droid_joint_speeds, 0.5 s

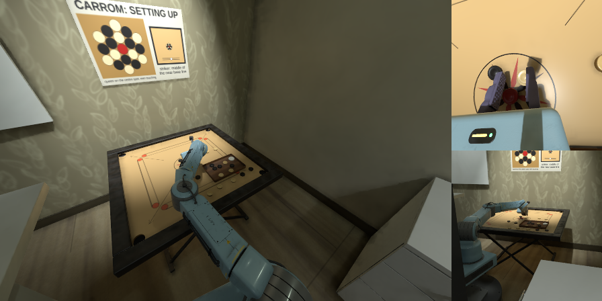R joints -28 86 -86 57 -39 -65 -38, 879 73 538, 73 19 -65, 25 -97 0, 37. Torso joints 126. Base. Camera 22 152 1132, 77 -30 -56, -36 -93 0

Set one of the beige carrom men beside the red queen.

[0.00, 0.02, 0.01, 0.04, 0.03, 0.03, -0.04, 0.49, 0.000, 0.000, 0.000, 0.000]
